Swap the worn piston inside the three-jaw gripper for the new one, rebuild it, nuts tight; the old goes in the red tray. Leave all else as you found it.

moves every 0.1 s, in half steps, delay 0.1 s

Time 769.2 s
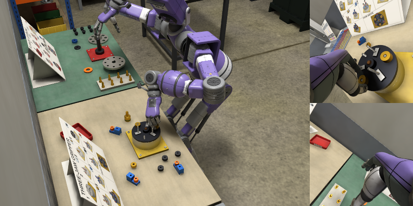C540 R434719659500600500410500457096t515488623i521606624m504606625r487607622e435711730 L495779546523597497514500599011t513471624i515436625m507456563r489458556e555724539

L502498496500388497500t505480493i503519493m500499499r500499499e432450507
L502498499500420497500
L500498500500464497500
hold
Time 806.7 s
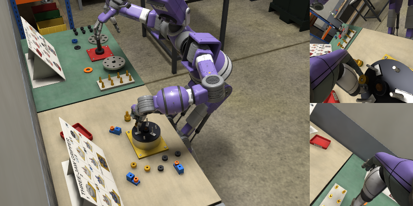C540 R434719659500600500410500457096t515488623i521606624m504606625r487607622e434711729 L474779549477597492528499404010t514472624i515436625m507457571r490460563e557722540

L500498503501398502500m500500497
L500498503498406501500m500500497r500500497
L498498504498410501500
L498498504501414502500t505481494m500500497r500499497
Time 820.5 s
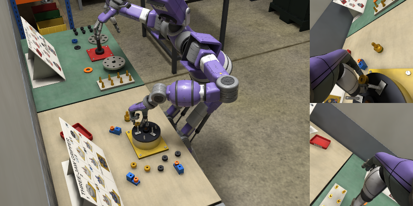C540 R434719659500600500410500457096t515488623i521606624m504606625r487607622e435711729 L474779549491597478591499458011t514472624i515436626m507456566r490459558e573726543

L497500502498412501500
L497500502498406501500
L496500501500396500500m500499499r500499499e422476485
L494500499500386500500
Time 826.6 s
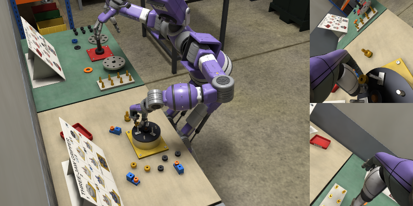C540 R434719659500600500410500457096t515488623i521606624m504606625r487607622e434711729 L474779549483597483568499427011t514471624i516435625m506456570r490460562e569725542

L497500502500414500500m500500497r500499497
L497500502500412500500
L498500501498412501500t505480494m500500497r500499498
L497500500498406501500
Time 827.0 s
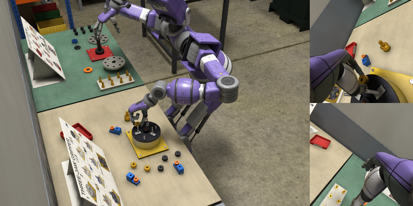C540 R434719659500600500410500457096t515488623i521606624m504606625r487607622e434711729 L474779549496597476598499480011t513471624i517436625m506456566r490459558e572726543

Re501500502 L496500501498396501500m500499497r500499498e421472483
L494500499500388500500
L496500498497384500500
L494500499499384498500e366468501
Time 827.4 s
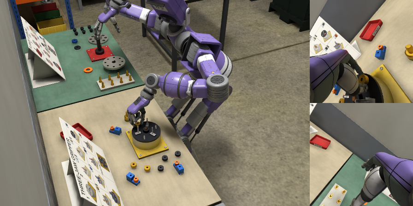C540 R434719659500600500410500457096t515488623i521606624m504606625r487607622e435711729 L474779548512597480587500549011t514471624i517436625m506455563r490458556e559721540

L496498498499384498500e373470510
L496498495499384498500
L498498497498384497500e397472525
L498498497498386497500e411452532
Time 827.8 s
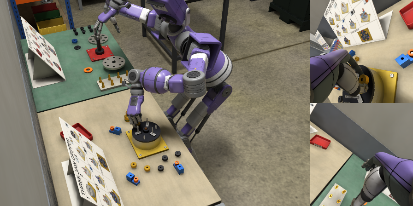C540 R434719659500600500410500457096t515488623i521606624m504606625r487607622e435711729 L474779548523597495523499597011t515471624i517436625m506455563r490458556e535716541

L499496496499384498500e426456532
L499494496499402498500e444476526
L498496497499442498500
hold
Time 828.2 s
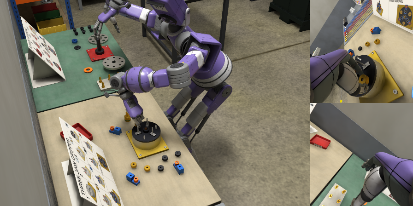C540 R434719659500600500410500457096t515488623i521606624m504606625r487607622e435711729 L474778548521597513449499586011t515471624i517436625m506455563r490458556e520709547

Lt505479493i502520493r500499500
L497498500
L497494500
L497484500
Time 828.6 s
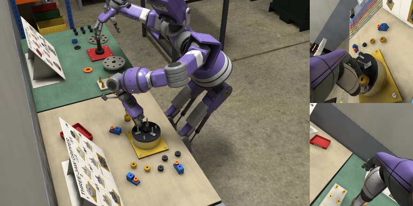C540 R434719659500600500410500457096t515488623i521606624m504606625r487607622e435711730 L474778548520597514442500581011t516471624i516436625m506455563r490457556e519709547

L499474498
L499464498500502500500
L494454489500506500500t501480493
L484444467500514500500t499485495i502516495
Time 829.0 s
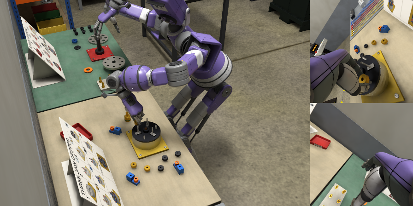C540 R434719659500600500410500457096t515488623i521606624m504606625r487607622e435711730 L474774548520597514442500582011t519471624i515435625m506455563r490457556e520707547

L472448438500520500500t498489497i501512497e501476507
L461466411500526500500t499487496i502514496e493484508
L455490398500530500500t500484496i503517495
L457512394500532500500t500482495i503519494
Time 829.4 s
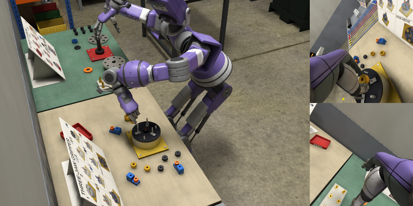C540 R434719659500600500410500457096t515488623i521606624m504606625r487607622e435711730 L469764537522597512453500588011t517471624i515435625m506455563r490457556e520703548

L462536406497532500500t501480494i504521493
L472568423497532500500
L482594448498530501500t500480493
L490612467498528501500
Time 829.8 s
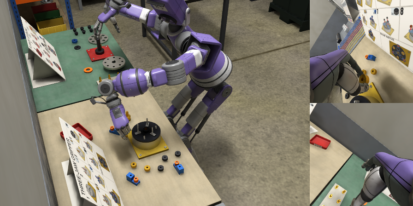C540 R434719659500600500410500457096t515488623i521606624m504606625r487607622e435711730 L461770518525597507473500596011t517471624i516435626m506455563r490457556e516708549

L494608482498522501500
L497594492500516503500
L498572497500508503500
L500544500
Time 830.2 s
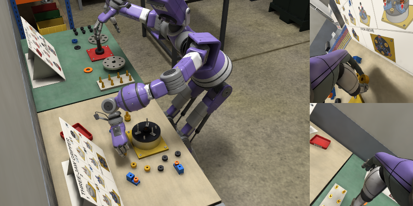C540 R434719659500600500410500457096t515488623i521606624m504606625r487607622e435711730 L459791512525597503489500599011t515471624i517435626m506455563r490457556e515719547

L500522503t503481494
Lt503482494i501519493
Lt502489497i500513496
L500502500t502491498i500511497
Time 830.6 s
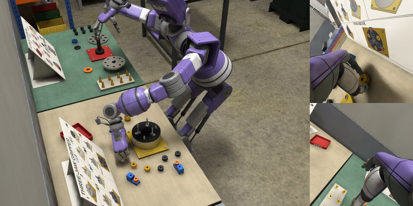C540 R434719659500600500410500457096t515488623i521606624m504606625r487607622e435711730 L459797513525597502490500600011t516471624i516435626m506455563r490457556e515722547

Lt501492498i501509497
Lt501495499i501506499
Lt500499500i500501500
Lt500501500i500499500
Li500499500
Lt500502500i500498500
Lt500502500i500498500
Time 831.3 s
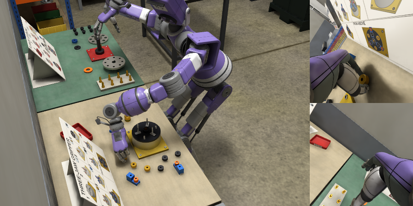C540 R434719659500600500410500457096t515488623i521606624m504606625r487607622e435711730 L459797513525597502490500600014t516473624i515433626m506455563r490457556e515722547

Lt500506500i500494500m500501503r500501503
Lt499504500m500501506r500501505
Lr500501505
Li500499500m500500506r500501505
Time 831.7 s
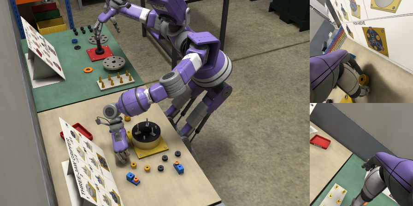C540 R434719659500600500410500457096t515488623i521606624m504606625r487607622e435711730 L459797513525597502490500600021t515478624i515428626m506456567r490458560e515722547

Lm500500506r500501505
L500498500m500500502r500501504
L500492497m500500502
L500480497m500500502r500501501
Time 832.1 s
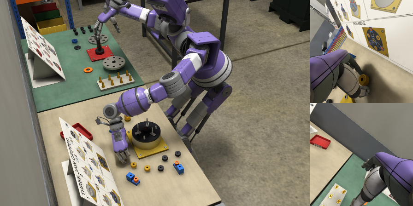C540 R434719659500600500410500457096t515488623i521606624m504606625r487607622e435711730 L459797513525597502490500600022t515479624i515427626m506457572r490459565e515722547

L500464500498504501500
L502444503500510503500
L507422505501518507500
L511396511501528512500e574452480
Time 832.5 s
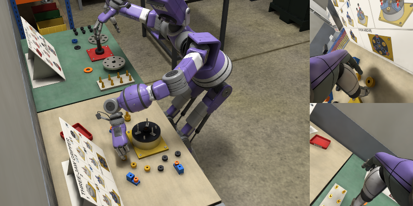C540 R434719659500600500410500457096t515488623i521606624m504606625r487607622e435711730 L459788512523597501495500600022t515479624i515427626m506457574r490460566e518719546

L520384522501536514500e592448481
L531386537502542516500e609470480
L546406553504544515500e620500482
L566446571505544513500e624528486
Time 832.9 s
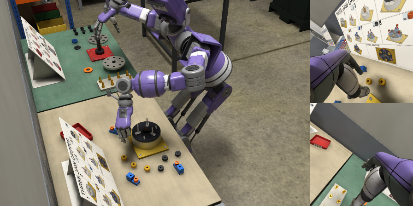C540 R434719659500600500410500457096t515488623i521606624m504606625r487607622e435711730 L464766518512599497521501598022t515479624i515427626m506457574r490460566e536710542

L578476586507544515500e630546494
L579496591507538512500
L570506582507530509500
L547516557505518503500
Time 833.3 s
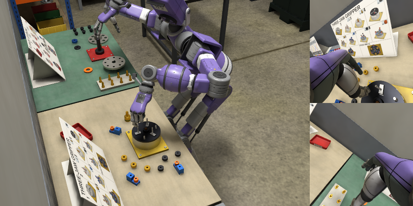C540 R434719659500600500410500457096t515488623i521606624m504606625r487607622e435711729 L479761535501600498548501588022t515479624i515427626m506457574r490460566e561718541

L528522532504510502500
hold
L504506502
hold
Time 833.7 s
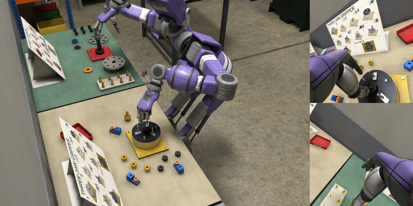C540 R434719659500600500410500457096t515488623i521606624m504606625r487607622e435711729 L483763541499600499553501584022t515479624i515427626m506457574r490460566e570722542

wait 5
Lt500501500i500499500
Lt500506501i501493501m500500508
Lt500517502i501481501m499494527
Lt500527500i504474500m498469546
Lt500527498i506477498m500447542
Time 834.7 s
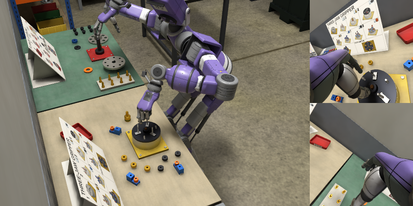C540 R434719659500600500410500457096t515488623i521606624m504606625r487607622e435711729 L484764541500600500553500585032t515485626i516419627m505457585r490460566e570722542

Li504487497m503451523
Li504494498m501467504
Lm500483499
Li502497499
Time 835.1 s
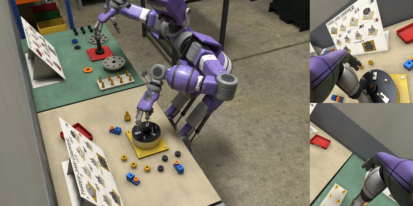C540 R434719659500600500410500457096t515488623i521606624m504606625r487607622e435711729 L484764541500600500553500585096t515511623i522397625m507403626r490460566e570722542

Lt500501500
Lm500499500
hold
hold
L502508499t500496501i500504500m500505500
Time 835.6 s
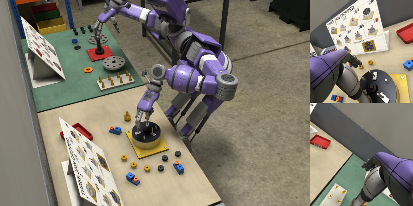C540 R434719659500600500410500457096t515488623i521606624m504606625r487607622e435711729 L484764541500600500553500585096t515513623i523396625m506394625r490460566e570722542

L502518499t500490501i500510500m500510500
L502524499t500489501i500510500m500512500
L502522499t500487500i500507499m500512500
L503522500t500488500i500507499m500512500
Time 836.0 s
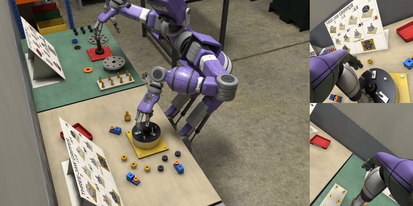C540 R434719659500600500410500457096t515488623i521606624m504606625r487607622e435711729 L484767541500600500553500585081t515502624i523407626m506405625r490460566e571723542

L503522500t500487500i500511500m500512500
L502522499t500486500i500511500m500512500
L502524499t500488500i500512500m500512500
L502524499t500501500i501500500m500501500
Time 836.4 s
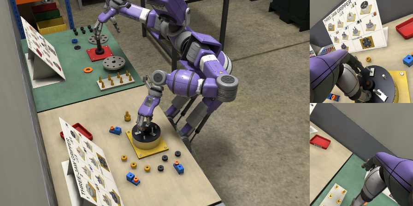C540 R434719659500600500410500457096t515488623i521606624m504606625r487607622e435711729 L484772541500600500553500585052t515486624i523419626m506420625r490460566e571724543

L503522500t500495499i500503499m500503499r500500499
L502522499t500501500i500503500m500502500r500500501
L500522500t500496500m500505500r500500501
L500524500t500497500i500504500r500500501
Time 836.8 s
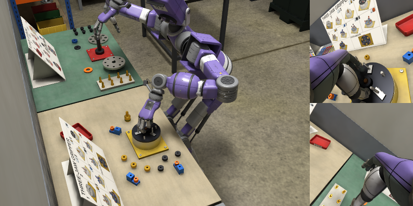C540 R434719659500600500410500457096t515488623i521606624m504606625r487607622e435711729 L485776541500600500553500585044t515483624i523424625m506425625r490460566e572725543

L500522500t500494500r500500499
L500514500t501486498i500506499m500506498r500500497
Lt500501500i500499500m501500500r500500499
Lt500496500i500503500m500503500
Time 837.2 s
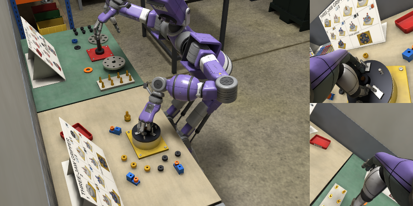C540 R434719659500600500410500457096t515488623i521606624m504606625r487607622e435711729 L485780541500600500553500585030t515474623i523429625m506430624r490460565e572726543

Lt499506501i500499501m500498501r500500502
Lt500500501i500501501m500502501
L498500501t500497500i500504500m500504500
L496498501t500495500i500506500m500505500
Lt500495500i500507500m500505500
L497500502t500501500i501506500m500505500
